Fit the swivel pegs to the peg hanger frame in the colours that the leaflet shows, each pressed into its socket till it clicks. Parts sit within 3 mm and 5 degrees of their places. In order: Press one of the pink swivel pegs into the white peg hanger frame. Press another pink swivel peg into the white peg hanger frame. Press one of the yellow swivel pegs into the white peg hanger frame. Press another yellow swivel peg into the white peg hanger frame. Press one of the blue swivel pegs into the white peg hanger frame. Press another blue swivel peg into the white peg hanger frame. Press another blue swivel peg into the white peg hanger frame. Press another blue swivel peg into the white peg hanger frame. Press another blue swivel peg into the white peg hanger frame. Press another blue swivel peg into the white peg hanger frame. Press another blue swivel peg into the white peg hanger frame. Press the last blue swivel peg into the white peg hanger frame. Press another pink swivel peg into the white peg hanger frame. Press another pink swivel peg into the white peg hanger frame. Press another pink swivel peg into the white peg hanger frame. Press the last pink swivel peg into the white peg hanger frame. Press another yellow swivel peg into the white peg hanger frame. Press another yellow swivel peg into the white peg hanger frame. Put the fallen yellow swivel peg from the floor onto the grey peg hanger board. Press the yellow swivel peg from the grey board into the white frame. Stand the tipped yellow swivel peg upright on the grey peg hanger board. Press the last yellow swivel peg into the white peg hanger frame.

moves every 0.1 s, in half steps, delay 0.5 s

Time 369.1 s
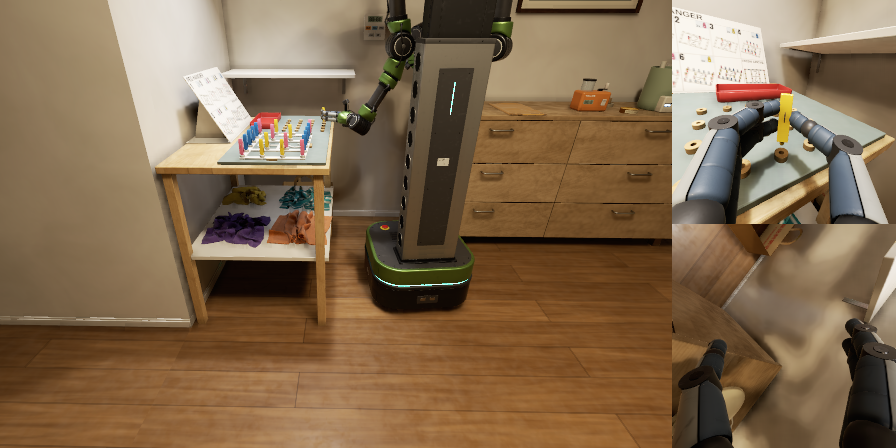C529 R583554728464573558434436539126t500425646i512574647m488574647e660515651 L484588688413494550550500587008t500513645i512489646m488489646e561514648

L502512499
L500510500
L499508498
hold
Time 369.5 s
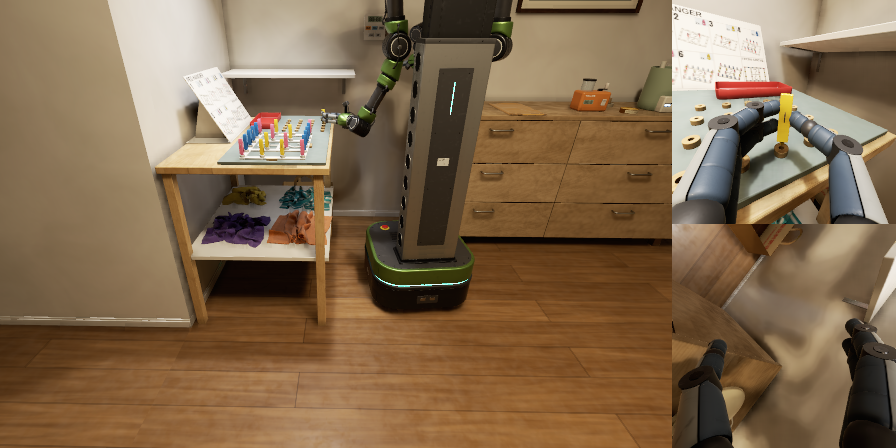C529 R583554728464573558434436539126t500425646i512574647m488574647e660515651 L484590688413494549550500587008t500513645i512489646m488489646e557514648

hold
hold
L502500499
hold
